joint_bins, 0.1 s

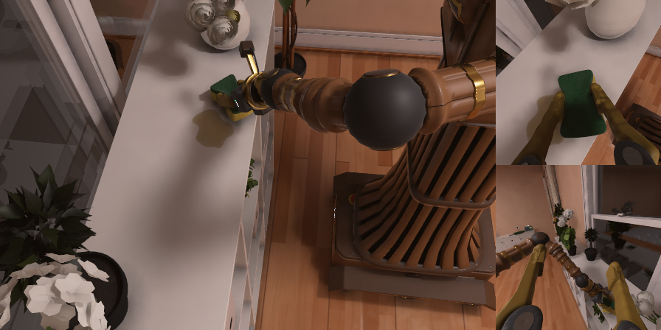R joints 128 48 79 134 30 16 112, 385 21 746, 41 91 -7, 84 -41 -36, 100. L joints 105 31 42 100 25 13 84, 568 103 339, 52 -50 -70, -69 -72 0, 39. Torso joints 481. Camera 416 760 1141, 10 -51 -85, -99 -13 -4

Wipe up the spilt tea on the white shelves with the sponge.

128 128 128 128 128 128 128 255 128 128 128 128 128 128 128 95 128
